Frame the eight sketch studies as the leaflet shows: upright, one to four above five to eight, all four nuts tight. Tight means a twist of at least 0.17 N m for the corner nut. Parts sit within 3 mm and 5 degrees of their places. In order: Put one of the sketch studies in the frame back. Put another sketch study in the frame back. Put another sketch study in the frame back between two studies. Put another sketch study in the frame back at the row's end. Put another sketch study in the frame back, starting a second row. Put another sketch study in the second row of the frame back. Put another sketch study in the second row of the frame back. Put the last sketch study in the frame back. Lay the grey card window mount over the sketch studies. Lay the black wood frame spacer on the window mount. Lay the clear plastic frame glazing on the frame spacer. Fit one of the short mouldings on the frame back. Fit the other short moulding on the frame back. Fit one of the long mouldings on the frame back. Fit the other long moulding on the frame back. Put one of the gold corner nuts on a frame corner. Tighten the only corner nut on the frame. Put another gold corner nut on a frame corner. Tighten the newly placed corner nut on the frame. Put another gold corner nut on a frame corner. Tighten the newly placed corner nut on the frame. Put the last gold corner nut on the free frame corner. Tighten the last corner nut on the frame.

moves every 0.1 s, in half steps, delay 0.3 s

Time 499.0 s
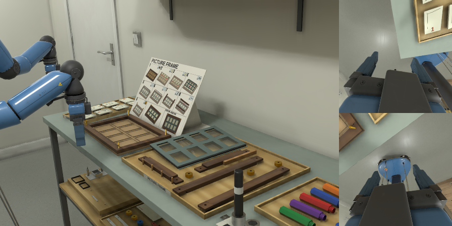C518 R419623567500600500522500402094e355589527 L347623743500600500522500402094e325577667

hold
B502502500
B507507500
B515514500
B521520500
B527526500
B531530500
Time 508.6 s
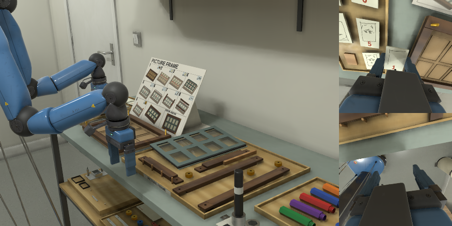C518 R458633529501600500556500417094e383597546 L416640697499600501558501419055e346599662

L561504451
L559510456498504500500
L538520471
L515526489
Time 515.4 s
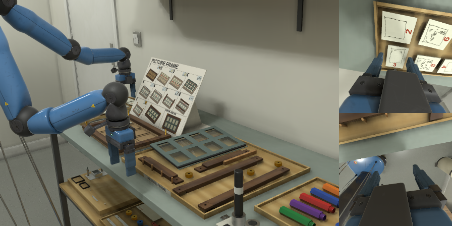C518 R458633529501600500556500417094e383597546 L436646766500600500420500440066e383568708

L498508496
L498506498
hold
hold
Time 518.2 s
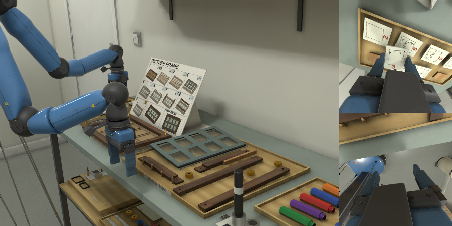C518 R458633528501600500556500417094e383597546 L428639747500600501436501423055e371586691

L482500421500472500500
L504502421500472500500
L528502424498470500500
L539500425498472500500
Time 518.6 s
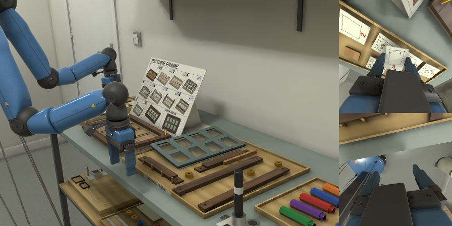C518 R458633529501600500556500417094e383597546 L422639729500600501454500411055e361594678

L539500425500472500500
L539502425500472500500
L539504425498472500500
L539502425498472498500
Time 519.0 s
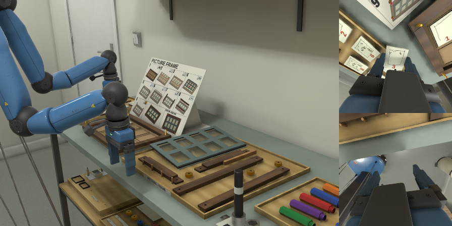C518 R458633529501600500556500417094e383597546 L426640712500600501475501403055e359596671

L539500427500474498500
L539498429500474500500
L543500427498472500500
L541500427498472498500
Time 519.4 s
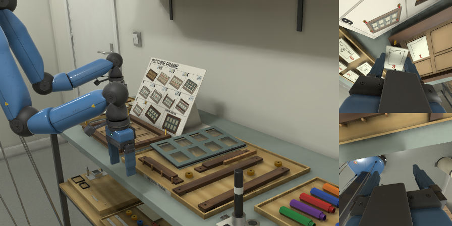C518 R458633529501600500556500417094e383597546 L434640695500600501496501400055e361596667

L539500427500472498500
L539498427500472500500
L537498427498472500500
L535500427498472498500
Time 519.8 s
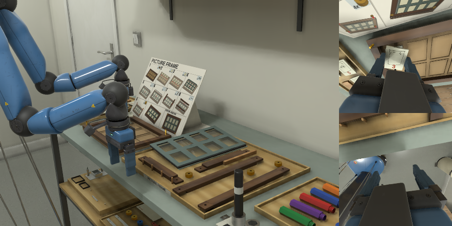C518 R458633529501600500556500417094e383597546 L443640678500600500517501402056e366595663

L535502427500472498500
L537506429500474500500
L533512437498476500500
L521522460498484498500
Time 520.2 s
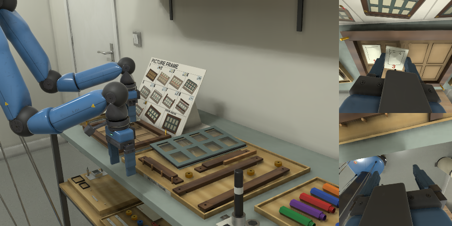C518 R458633529501600500556500417094e383597546 L451640662500600500539500408055e372592659

L509530483
L502520498500500500500
hold
hold
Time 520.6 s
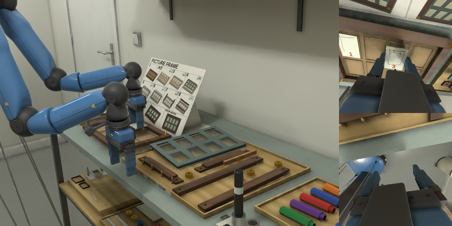C518 R458633528501600500556500417094e383597546 L458644649500600500554500416055e379589654

hold
hold
L500502500
L502504500500502500500
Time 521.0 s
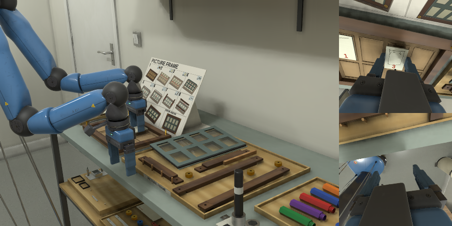C518 R458633529501600500556500417094e383597546 L458646648500600500554500416055e379589654

L504506500
L504508500500502500500
L504508498
L502508498
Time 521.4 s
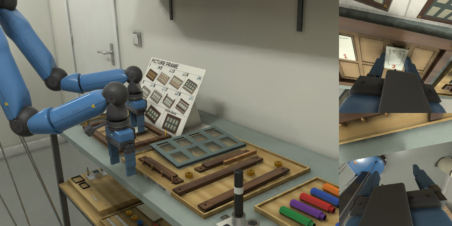C518 R458633529501600500556500417094e383597546 L459647648500600500554500416055e379589654

L500508500
L498508500
L498506500
L500500500
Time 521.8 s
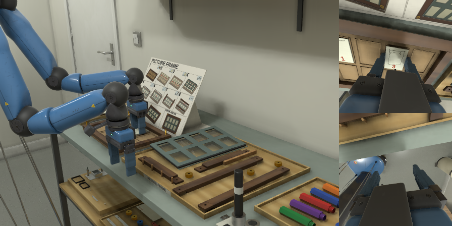C518 R458633529501600500556500417094e383597546 L459649648499600500553501415055e380589654

hold
L500500500
hold
hold
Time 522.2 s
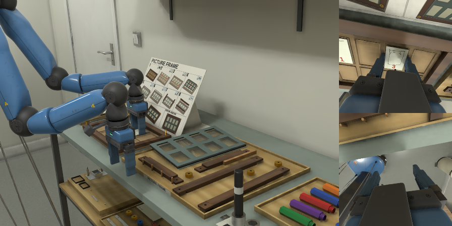C518 R458633529501600500556500417094e383597546 L459649648500600500553500415055e380589654

hold
L498500500500500500514
L498500500500500500505
hold
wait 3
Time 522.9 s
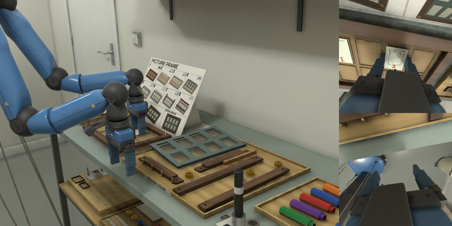C518 R458633529501600500556500417094e383597546 L459649648499600500553500415062e380589654

hold
hold
L500478502
L498456506500500500506
L490452523
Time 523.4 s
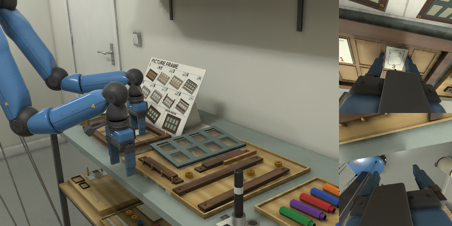C518 R458633529501600500556500417094e383597546 L459649648500600500553500415061e380589654

L477458544500498500500
L467474565
L460492577500498500500
L458500579500498500500
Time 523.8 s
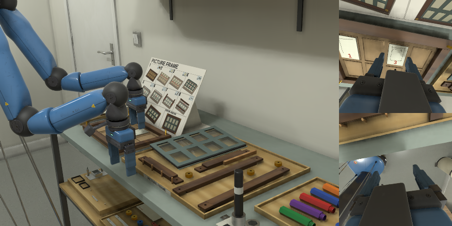C518 R458633528501600500556500417094e383597546 L458642650500600500553500415060e379589655

L458502577500498500500
L459502575
L459500573500498500500
L459496573502496500500
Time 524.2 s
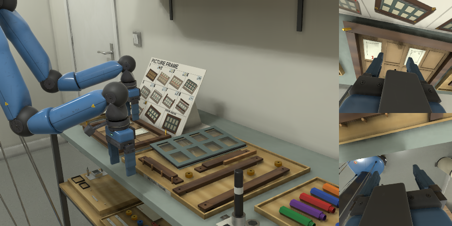C518 R458633529501600500556500417094e383597546 L450638666500600500554499416067e372593660

L457496575
L458498577500498502500
L458502579500498502500
L460500579
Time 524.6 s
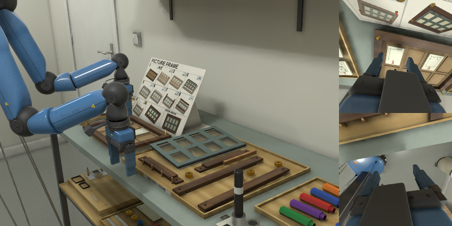C518 R458633529501600500556500417094e383597546 L441638683501600500556499417067e365595664

L458498577502498500500
L455498576500496500500
L457500573
L463502575502498502500
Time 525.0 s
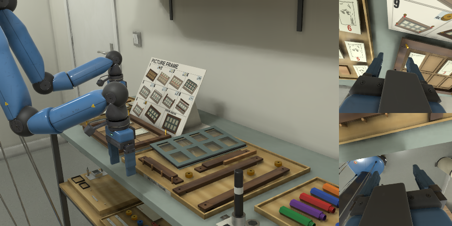C518 R458633529501600500556500417094e383597546 L432638701500600500557499418067e361596669

L476502576502498502500
L511502571500498500500
L547502567500498500500
L559498566502498500500
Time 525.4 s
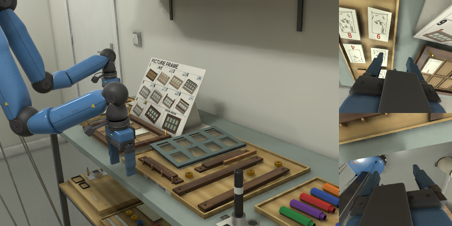C518 R458633529501600500556500417094e383597546 L423638718500600499558499419067e359596673

L559496568502496500500
L559496566
L559496562
L558502558502498500500
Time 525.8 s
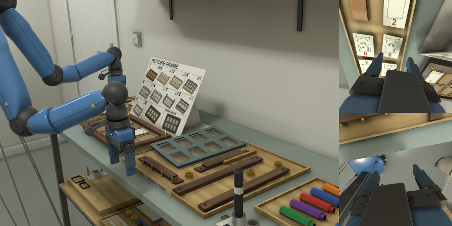C518 R458633529501600500556500417094e383597546 L430639733500600499560499420067e369590684

L556510554
L539522535500498498500
L515532515
L502524502
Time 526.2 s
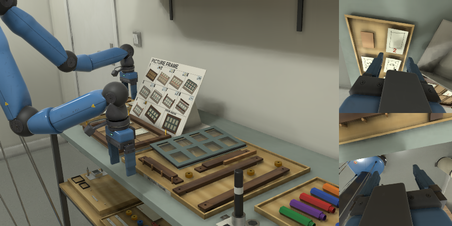C518 R458633529501600500556500417094e383597546 L444639747500600500561500421067e383577696

hold
hold
hold
L500504500
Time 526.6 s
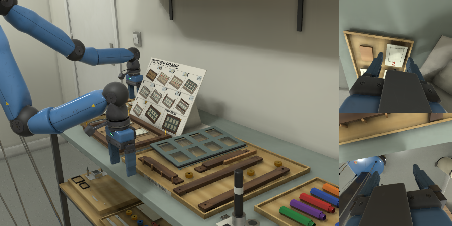C518 R458633529501600500556500417094e383597546 L449645752500600499562499421067e389568702

L500510502
L500512500
L500512498
L500512498
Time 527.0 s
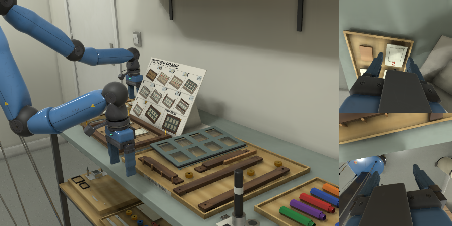C518 R458633529501600500556500417094e383597546 L448645752500600500562499421067e389568702

L500510498
L500508498
L498506500
hold
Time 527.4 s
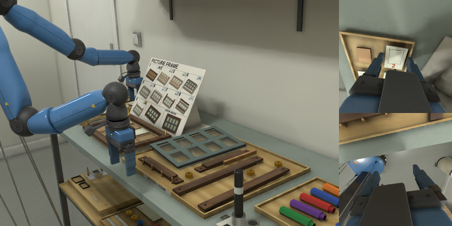C518 R458633529501600500556500417094e383597546 L449648752500600500562499421067e390567703

L500502500
L500502500500500500484
hold
hold
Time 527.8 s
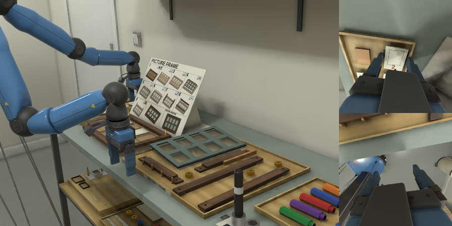C518 R458633528501600500556500417094e383597546 L448649752500600499562499421067e390566703

hold
hold
hold
L500502500502500500493
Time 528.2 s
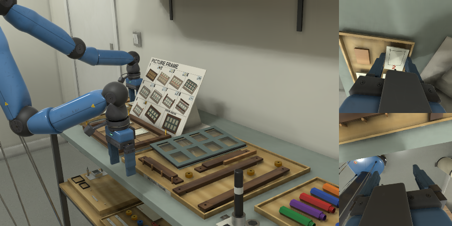C518 R458633529501600500556500417094e383597546 L448649752501600499562499421056e390566703

L500502500502500500504
hold
hold
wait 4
L500482498500500502500
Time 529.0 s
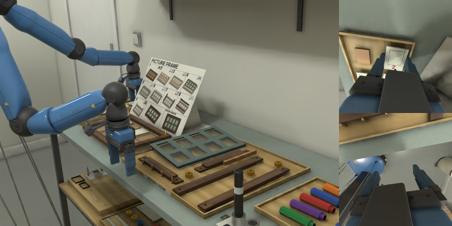C518 R458633529501600500556500417094e383597546 L448649752501600500562499421055e390566703

L498462494
L481460481
L459468465
L444478452500502502500
L440488442
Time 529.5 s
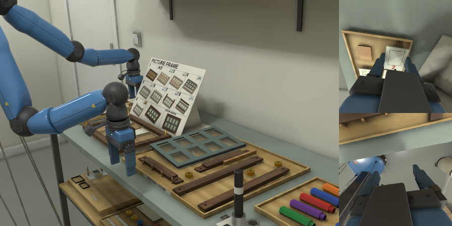C518 R458633529500600500556500417094e383597546 L448644751500600500562500421055e389569701

L439496438498502502500
L439498436
L439500434498502500500
L441500432500504500500
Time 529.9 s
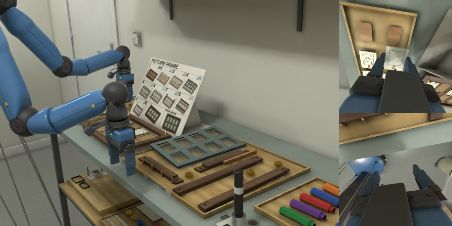C518 R458633529501600500556500417094e383597546 L436640740500600501561501421055e376584690

L464500426
L496502420498502502500
L520504420498502502500
L532504423498502500500
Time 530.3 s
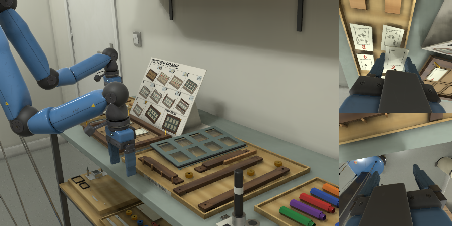C518 R458633529501600500556500417094e383597546 L423639725500600501559501420055e363594678

L536504423500502500500
L536504421500504500500
L534504419
L532504419498502498500
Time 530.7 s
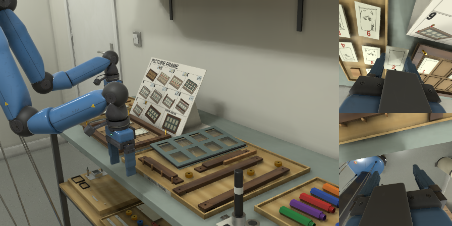C518 R458633529501600500556500417094e383597546 L428640708499600500558501419055e360596671

L534502419
L538500419498502500500
L542498421
L544498421500502500500
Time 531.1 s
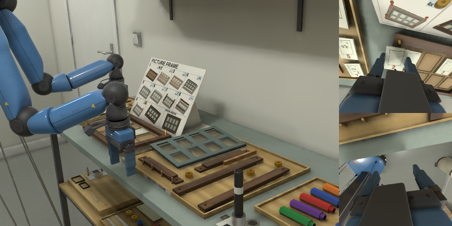C518 R458633529501600500556500417094e383597546 L435641690499600500557501417055e361596666

L540504423500504498500
L537512429
L523524454
L509530483
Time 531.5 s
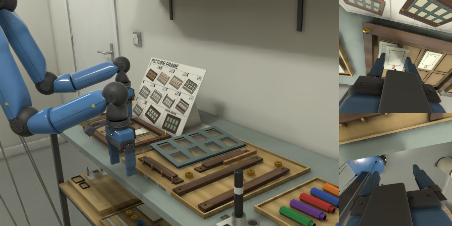C518 R458633529501600500556500417094e383597546 L445641672499600501555501417055e366595662

L500522500
L498508502
hold
hold
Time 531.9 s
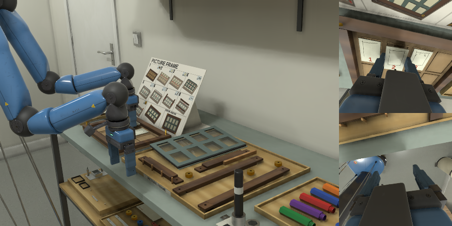C518 R458633528501600500556500417094e383597546 L449646663499600500554500416055e370594659

hold
L500500500
L498502500500502500500
L498506500
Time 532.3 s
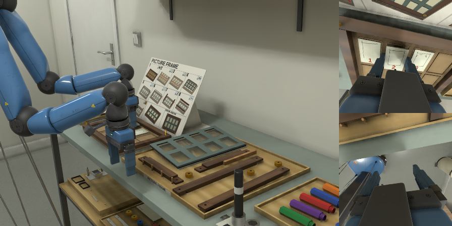C518 R458633529501600500556500417094e383597546 L449647663500600500555500416055e369594659

L500508500
L502510500
L500510500
L500506500
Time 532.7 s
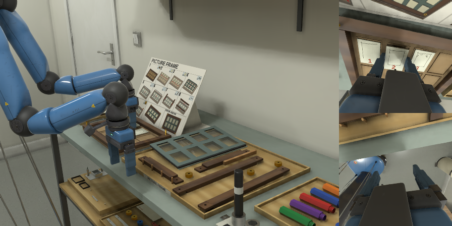C518 R458633529501600500556500417094e383597546 L448648663500600500554500416055e369594659

L500500500
hold
hold
hold
hold
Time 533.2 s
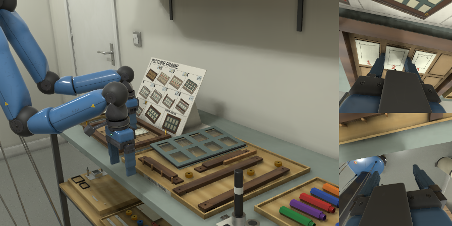C518 R458633529501600500556500417094e383597546 L449649663500600500554500416055e369594659

hold
L500500500500500500514
L500498500500500500505
hold
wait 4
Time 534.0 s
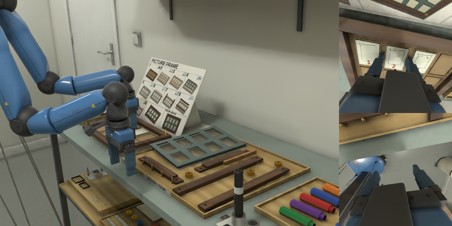C518 R458633529501600500556500417094e383597546 L449649663500600500554500416060e369594659

hold
L500478500
L496458502500500500506
L485454515500498500500
L472458532
L462474549500496500500
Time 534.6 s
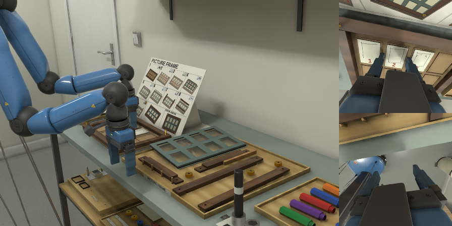C518 R458633529501600500556500417094e383597546 L449646663500600500554500416060e369594659

L452494562
L449502568500496502500
L447500568500494502500
L447496568
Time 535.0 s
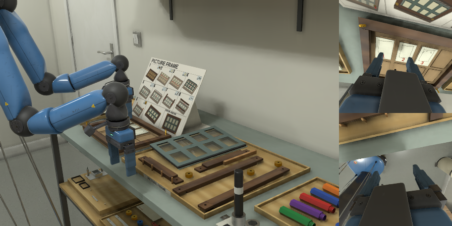C518 R458633528501600500556500417094e383597546 L442639672500600500556500417066e366595661

L451496568500496500500
L451496570502494500500
L453496572
L453498570500496500500
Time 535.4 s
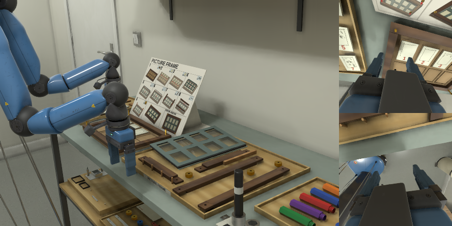C518 R458633529501600500556500417094e383597546 L431638687500600499558500419066e358597664

L453498570500494500500
L455498570
L455498570502496502500
L451498572502494502500
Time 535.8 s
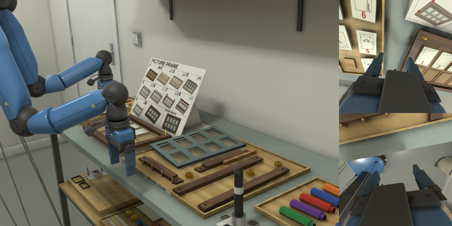C518 R458633529501600500556500417094e383597546 L420638703500600499561499421066e353598666

L449498572
L451502570500496500500
L455506570500496500500
L459510567500496502500
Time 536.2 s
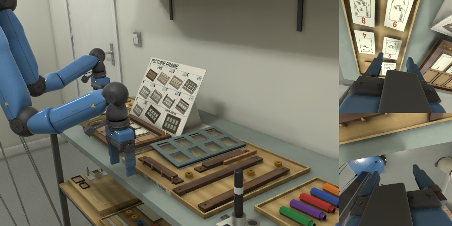C518 R458633529501600500556500417094e383597546 L410637719500600500564500423066e351598669

L464518559502496502500
L481526536502496500500
L493530511
L498518500
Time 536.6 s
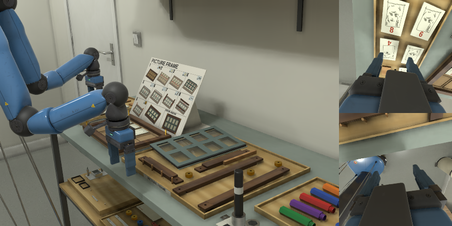C518 R458633529501600500556500417094e383597546 L400639735500600499566500425066e351597674

hold
hold
L500500500
hold
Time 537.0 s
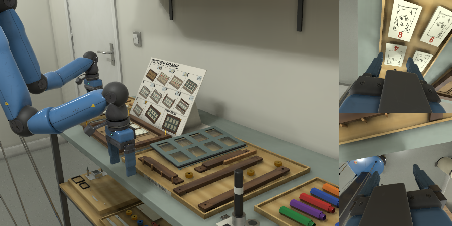C518 R458633529501600500556500417094e383597546 L398644738500600500567500426066e350597675

L500504502
L500508502
L498510502
L498512502
L500512502
